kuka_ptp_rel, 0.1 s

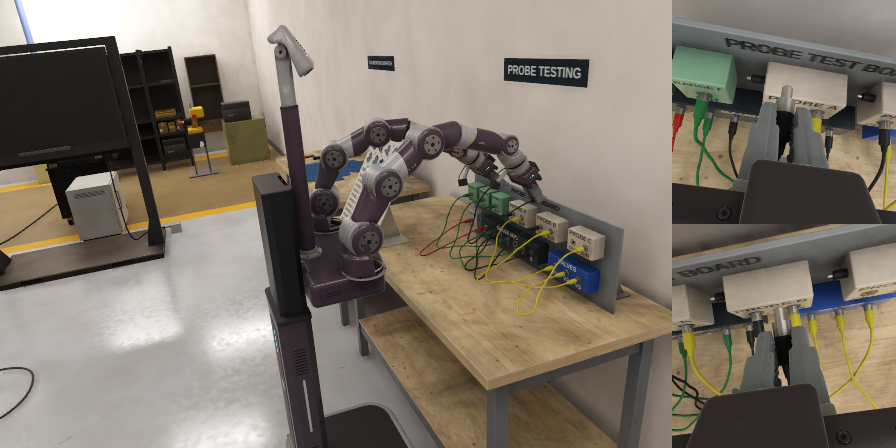R joints -4 29 15 65 -3 38 5, 663 -158 328, 55 1 -84, 0 -100 0, 13. L joints -19 18 36 58 -31 27 41, 661 41 328, 72 0 -69, 0 -100 0, 13. Torso joints 735. Base. Camera -327 -1415 867, 24 90 -35, 95 -29 -10

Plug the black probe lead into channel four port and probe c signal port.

R: PTP_REL {A1 0.71, A2 0.01, A3 0.13, A4 0.12, A5 0.62, A6 -0.28, A7 -1.07}
R: GRIP(0.2)
L: PTP_REL {A1 0.25, A2 0.04, A3 0.58, A4 0.11, A5 -0.45, A6 -0.74, A7 0.39}
L: GRIP(0.2)
